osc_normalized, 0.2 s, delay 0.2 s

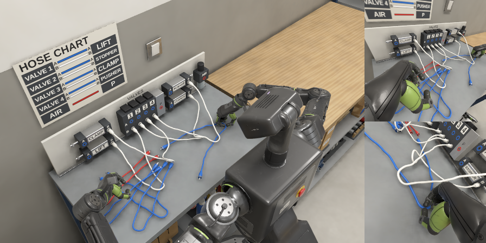R 446 -265 -2, -8 7 -99, 70 71 -1, 0, tips 18 35 106, 19 51 108, 6 43 71, -10 41 63, -21 39 58. L 361 340 182, -17 -65 -74, -97 26 -1, 14, tips 17 -26 107, 17 -68 108, 7 -44 74, -10 -41 66, -21 -39 60. Base. Camera -284 616 1147, 55 -46 -70, -67 -74 -4

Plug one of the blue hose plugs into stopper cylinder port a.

[-0.007, -0.062, 0.070, 0.000, 0.000, 0.000, 1.00, 0.001, -0.004, 0.006, 0.004, 0.001, 0.007, 0.000, 0.000, -0.006, 0.000, 0.003, -0.007, -0.002, 0.001, -0.006, 0.000, 0.000, 0.000, 0.000, 0.000, 0.000, 0.69, 0.000, 0.000, 0.000, 0.000, 0.000, 0.000, 0.000, 0.000, 0.000, 0.000, 0.000, 0.000, 0.000, 0.000, 0.000, 0.000, 0.000, 0.000]
